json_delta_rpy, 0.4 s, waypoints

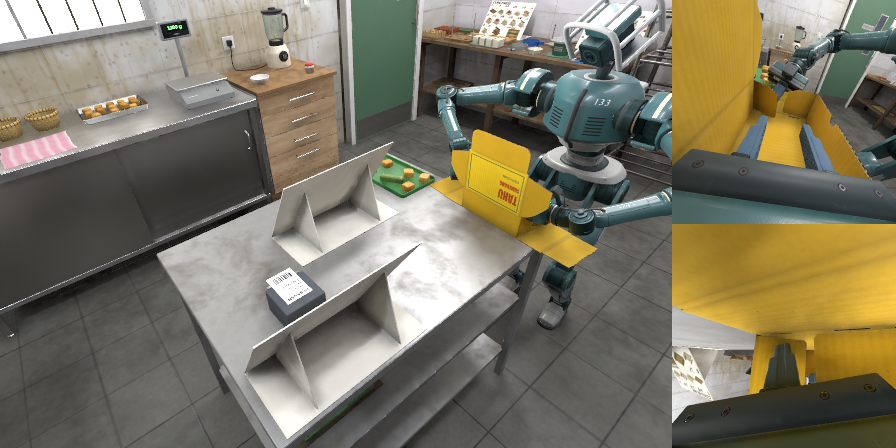R 484 -126 851, 45 71 -54, -89 39 -23, 0. L 467 31 899, -11 -98 -16, -99 11 -1, 46. Base. Camera 1556 526 1634, -46 -65 -60, -79 61 -6

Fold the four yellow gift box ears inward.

{"right": {"position": {"x": -16.1, "y": -57.8, "z": 17.8}, "rotation": {"roll": -3.1, "pitch": 5.6, "yaw": 6.6}}, "left": {"position": {"x": -1.0, "y": 1.3, "z": -11.0}, "rotation": {"roll": -1.3, "pitch": 0.7, "yaw": 0.1}, "grip": 0.42}}
